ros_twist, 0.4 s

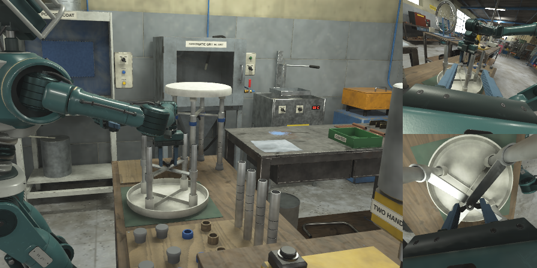R 505 -140 154, 0 0 -100, -95 32 0, 45. L 458 143 250, 12 -99 0, -99 -12 0, 56. Base. Camera -176 -1268 607, 58 78 -25, 81 -59 2

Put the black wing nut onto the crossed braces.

right_twist: {linear: {x: 0.000, y: 0.000, z: 0.007}, angular: {x: 0.00, y: 0.00, z: 0.00}}
right_gripper: {position: 0.060}
left_twist: {linear: {x: 0.000, y: 0.000, z: 0.000}, angular: {x: 0.00, y: 0.00, z: 0.00}}
left_gripper: {position: 0.056}
cmd_vel: {linear: {x: 0.000, y: 0.000}, angular: {z: 0.000}}
